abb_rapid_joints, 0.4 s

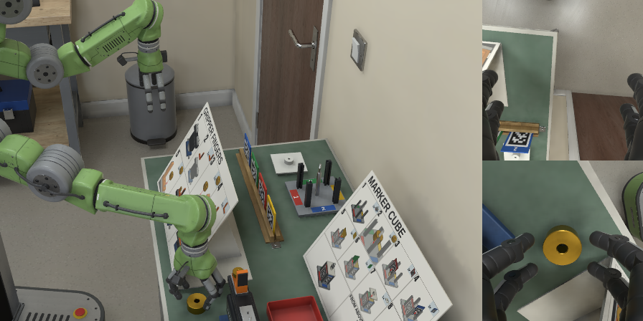R joints 8 21 41 26 147 106 -22, 604 -272 846, 0 0 -100, -94 33 0, 55, tips 18 -36 147, 18 35 147, -18 35 147, -18 -36 146. L joints 23 -36 90 65 75 -165 -17, 399 330 1011, 0 0 -100, -34 94 0, 126, tips 18 74 147, 18 -74 147, -18 -74 147, -18 74 147. Torso joints 769. Base. Camera 766 -1303 2025, -5 80 -60, 100 8 2
T_ROB_R: MoveAbsJ [8.1,20.6,40.8,26.0,146.5,105.6,-21.9], vmax, fine, tool0;
T_ROB_R: g_MoveTo 55.1;
T_ROB_R: Set_thumb [18.4,-35.7,146.6];
T_ROB_R: Set_index [18.4,35.4,146.6];
T_ROB_R: Set_middle [-18.4,35.3,146.6];
T_ROB_R: Set_ring [-18.4,-36.3,146.4];
T_ROB_L: MoveAbsJ [22.8,-36.5,90.0,65.1,75.5,-165.1,-17.3], vmax, fine, tool0;
T_ROB_L: g_MoveTo 126.1;
T_ROB_L: Set_thumb [18.4,74.0,146.6];
T_ROB_L: Set_index [18.4,-74.1,146.5];
T_ROB_L: Set_middle [-18.4,-74.1,146.5];
T_ROB_L: Set_ring [-18.4,74.1,146.5];
Set_torso [769.2];
Set_base [0.0,0.0,0.0];

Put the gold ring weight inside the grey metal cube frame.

T_ROB_R: MoveAbsJ [8.2,21.2,39.1,25.9,147.3,103.9,-21.2], vmax, fine, tool0;
T_ROB_R: g_MoveTo 55.3;
T_ROB_R: Set_thumb [18.4,-35.6,147.1];
T_ROB_R: Set_index [18.4,35.7,146.6];
T_ROB_R: Set_middle [-18.4,35.7,146.6];
T_ROB_R: Set_ring [-18.4,-37.0,146.8];
T_ROB_L: MoveAbsJ [22.8,-36.4,89.9,65.1,75.5,-165.1,-17.3], vmax, fine, tool0;
